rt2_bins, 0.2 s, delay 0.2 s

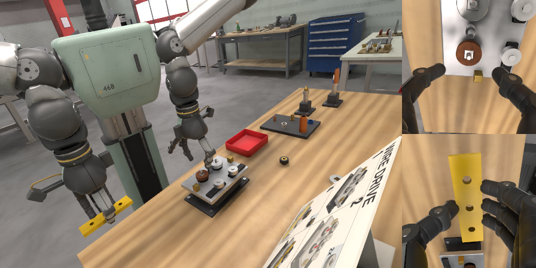R 453 -220 154, 0 0 -100, -99 -16 0, 24, tips 0 -20 144, 23 21 146, 0 21 146, -23 21 146. L 429 52 135, 0 0 -100, 99 16 0, 54, tips 0 37 145, 23 -102 129, 0 -35 147, -23 -102 129. Base. Camera 897 -206 497, -76 46 -46, 58 79 -17

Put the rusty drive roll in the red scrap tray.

0 128 128 128 128 128 128 237 128 128 128 128 128 128 128 128 128 128 128 128 128 128 120 128 128 128 173 128 128 128 128 127 128 128 128 128 128 128 128 128 128 128
